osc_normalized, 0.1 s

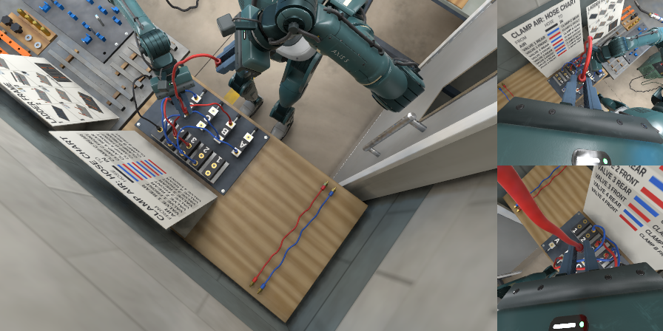R 486 -1 297, 29 53 -80, 87 -50 -1, 14. L 410 116 598, 39 -48 -79, -77 -64 0, 14. Base. Camera 640 366 1208, -15 -12 -98, -62 79 0

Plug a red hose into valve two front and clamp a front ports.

[-0.025, 0.021, 0.014, 0.001, 0.001, -0.032, 1.00, 0.033, 0.003, -0.042, 0.001, 0.000, -0.032, 1.00, 0.000, 0.000, 0.000]
